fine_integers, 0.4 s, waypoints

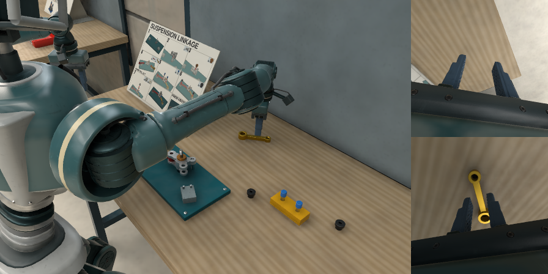R 628 -220 44, 0 0 -100, -92 -39 0, 25. L 329 314 163, 0 0 -100, -57 82 0, 46. Base. Camera -222 -638 687, 65 49 -59, 60 -80 -1
62776,-22006,4387,26187,-17300,18,2504,32907,31354,16272,9316,-30000,-17,4591,0,0,0

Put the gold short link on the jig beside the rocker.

62992,-22351,1521,26255,-17187,6,2504,32909,31353,16269,9317,-30000,-14,4591,-26,-16,-2
